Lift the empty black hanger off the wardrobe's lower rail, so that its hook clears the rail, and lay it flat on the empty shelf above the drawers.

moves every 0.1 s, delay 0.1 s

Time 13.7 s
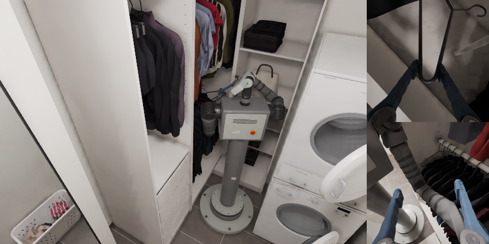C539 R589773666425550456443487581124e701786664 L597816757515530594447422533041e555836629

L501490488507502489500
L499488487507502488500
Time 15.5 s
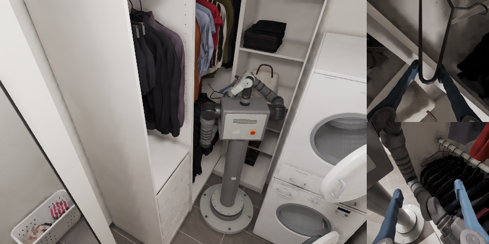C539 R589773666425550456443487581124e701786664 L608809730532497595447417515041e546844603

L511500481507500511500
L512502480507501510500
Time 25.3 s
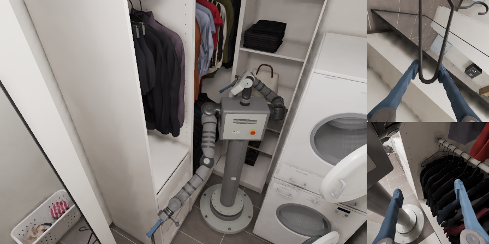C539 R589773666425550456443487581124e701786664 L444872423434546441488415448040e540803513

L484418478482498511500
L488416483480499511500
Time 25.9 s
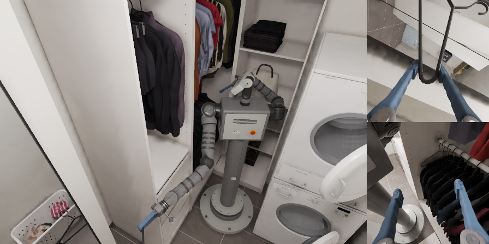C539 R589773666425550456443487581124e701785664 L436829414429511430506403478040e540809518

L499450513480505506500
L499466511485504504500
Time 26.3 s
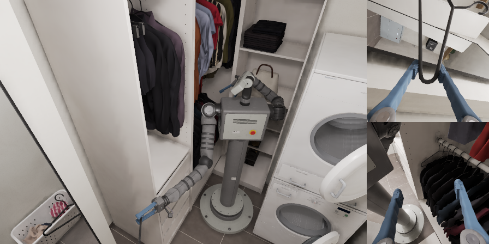C539 R589773666425550456443487581124e701785664 L436810417425490434513401501040e539815523

L499498502
hold
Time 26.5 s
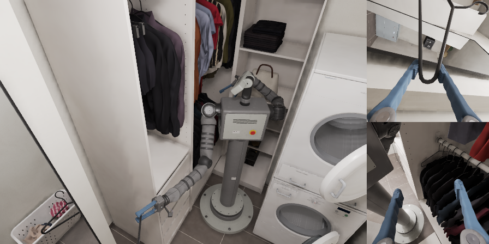C539 R589773666425550456443487581124e701785664 L436808418425487435514401504040e539816524

hold
hold
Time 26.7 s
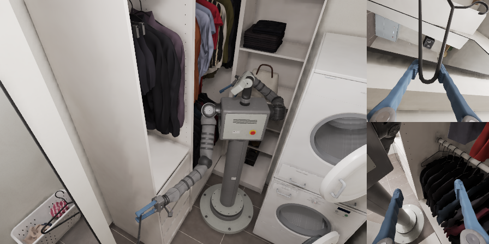C539 R589773666425550456443487581124e701786664 L436808418425487435514401504040e538816524

L500493502496502500500
L501485505492504501500
L503470511484508502500
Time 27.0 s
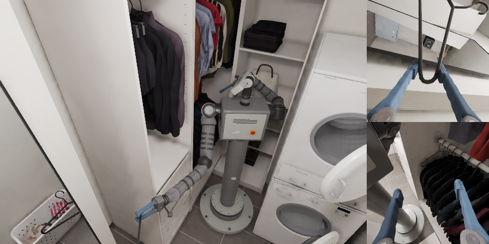C539 R589773666425550456443487581124e701786664 L436808418425486436514401505040e538816524

L505456518477511504500
L508446528471516506500e506493493
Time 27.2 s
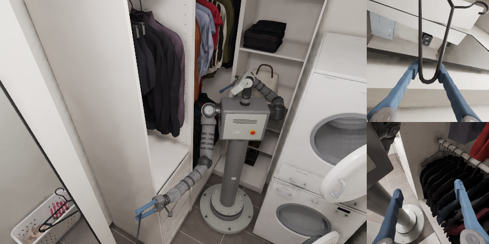C539 R589773666425550456443487581124e701786664 L436804420422481440515402511040e538816524

L512441536468519508500e514484485
L522441541468521511500e523476478
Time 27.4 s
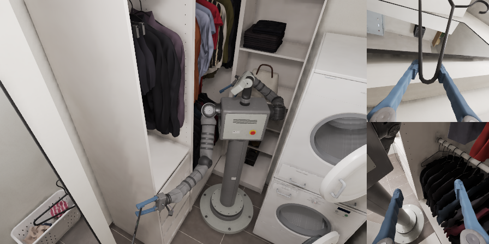C539 R589773666425550456443487581124e701786664 L437795424419470450519405525040e539816524

L531444542471522513500e523473477
L539450542476523515500
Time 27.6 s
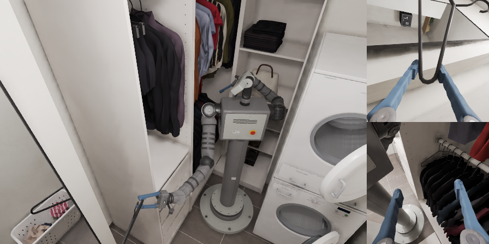C539 R589773666425550456443487581124e701786664 L439785431415458467528413540040e542813520

L542455541481523515500
L542461541486522515500
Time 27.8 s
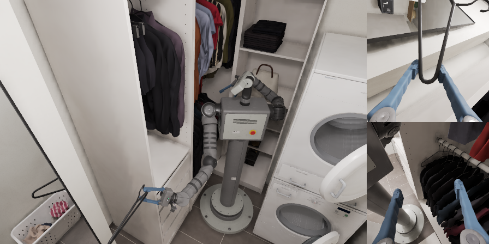C539 R589773666425550456443487581124e701786664 L446776438416447485541422548040e546808517

L541464540489521515500
L540468539491520516500
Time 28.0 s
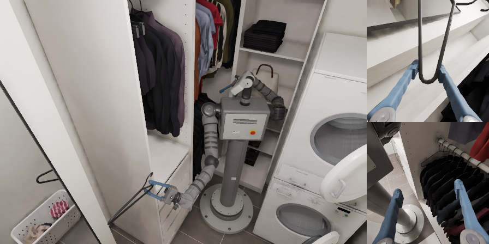C539 R589773666425550456443487581124e701786664 L453769445420440501553431549040e549806515

L539470540492521516500
L538472542494521517500
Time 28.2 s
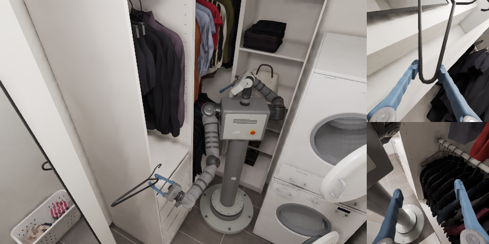C539 R589773666425550456443487581124e701786664 L460763451427433514564439546040e551804514

L538473544495523518500
L538476545496524519500
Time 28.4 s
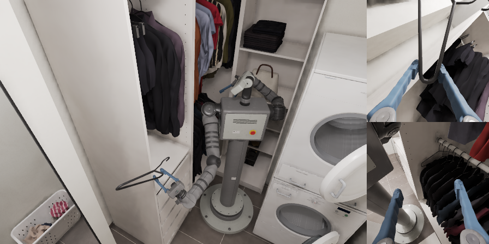C539 R589773666425550456443487581124e701786664 L466758458436427524575447540040e551804514

L538478546496526520500
L539481547497527521500e490511507
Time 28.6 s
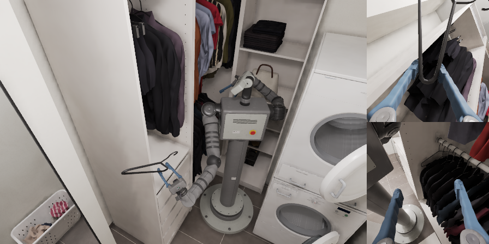C539 R589773666425550456443487581124e701785664 L473754466448422534585456530040e552804514

L541485546498528521500e489515510
L541492545498529521500
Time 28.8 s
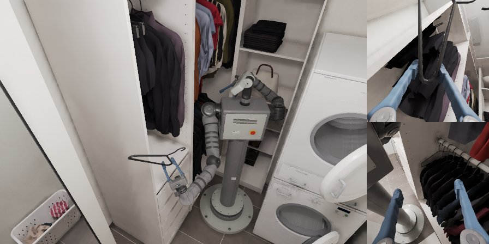C539 R589773666425550456443487581124e701785664 L478751472459418540591465521040e551806515

L540499544497529521500e490515511
L536509545496529519500e492514511
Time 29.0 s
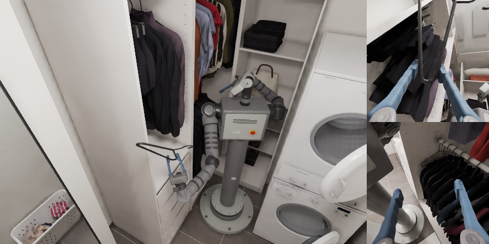C539 R589773666425550456443487581124e701785664 L487748481481414547598479502040e549809517

L532519544495527517500e491518515
L526529543493522513500
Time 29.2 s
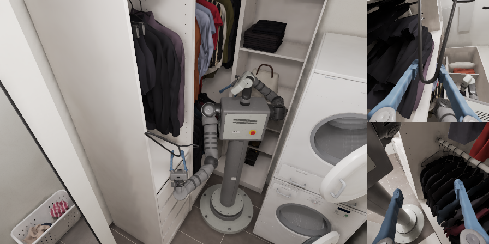C539 R589773666425550456443487581124e701785664 L494749489499414551599491486040e548812519

L519536541493516509500
L511540538492507504500
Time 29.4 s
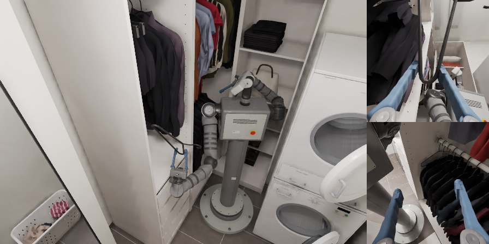C539 R589773666425550456443487581124e701785664 L499753496514416552596498472040e547815523

L503540536493500500500
L495537533493493496500e508520523
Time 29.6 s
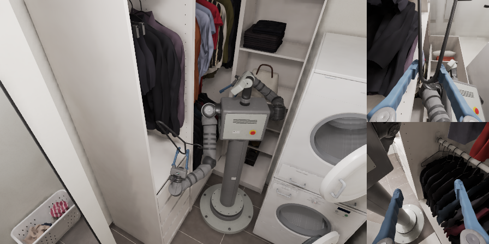C539 R589773666425550456443487581124e701785664 L501758501520418554594501466040e546820527

L488534532494490494500e518512515
L481530529492489491500e520505508
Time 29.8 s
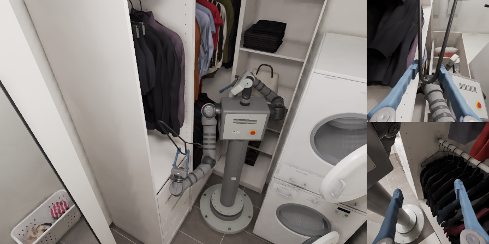C539 R589773666425550456443487581124e701785664 L501767509517420558595498469040e546824532

L474527527490490489500e516501503
L466522523487492487500e509493493
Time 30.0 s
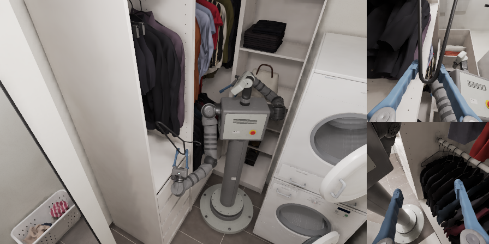C539 R589773666425550456443487581124e701785664 L498772514510422562597493475040e550825534

L461518518484495485500e505483480
L459513509483499482500e499475471
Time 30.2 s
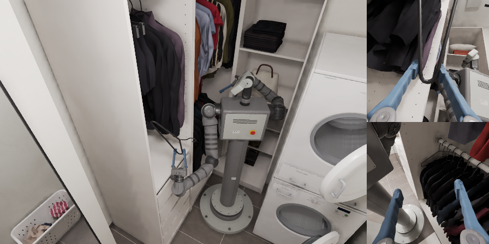C539 R589773666425550456443487581124e701785664 L493776518501426567597484481040e552825533

L460511502484503479500e494471469
L464511499486507476500e490472472
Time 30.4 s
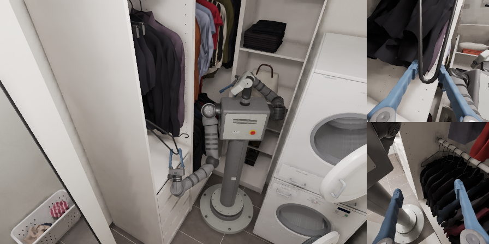C539 R589773666425550456443487581124e701786664 L486779521494433574595473484040e552821529

L469513500488509475500
L472515503489509474500
